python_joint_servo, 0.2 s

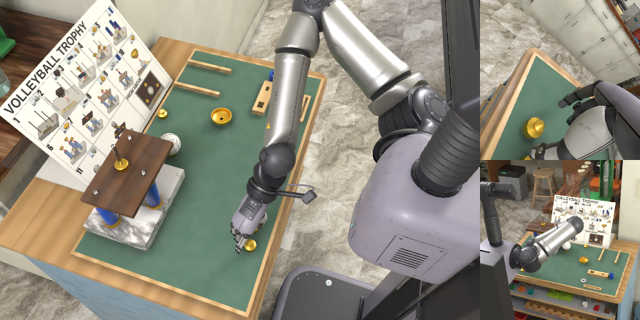R joints 115 35 47 139 -135 -28 57, 308 36 58, 0 0 -100, 33 94 0, 39, tips 13 5 105, 13 77 105, 6 37 62, -9 34 56. Torso joints 743. Base. Camera 207 372 866, 19 -53 -83, -94 -33 -1
arm.servo_j([2.001, 0.613, 0.818, 2.430, -2.352, -0.489, 0.993])
arm.gripper.move(0.039)
arm.move_thumb(0.013, 0.005, 0.105)
arm.move_index(0.013, 0.077, 0.105)
arm.move_middle(0.006, 0.037, 0.062)
arm.move_ring(-0.009, 0.034, 0.056)
torso.move(0.743)
base.move(0.000, 0.000, 0.000)

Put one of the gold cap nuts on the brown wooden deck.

arm.servo_j([1.941, 0.609, 0.825, 2.409, -2.405, -0.506, 1.004])
arm.gripper.move(0.028)
arm.move_thumb(0.013, 0.012, 0.105)
arm.move_index(0.013, 0.065, 0.105)
